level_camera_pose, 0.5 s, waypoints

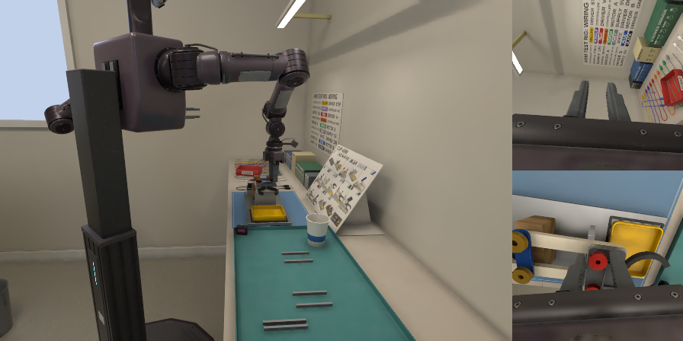R 79 337 1150, 0 100 0, 30 0 -95, 32. L -292 91 1432, 89 -1 46, 0 100 0, 24. Base. Camera 1349, 0 26 97, 100 -2 0
R520584537500600500530500405032 L427523608589499546500600500024 B500500500

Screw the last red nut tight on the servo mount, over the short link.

R520584538500600500600500491032
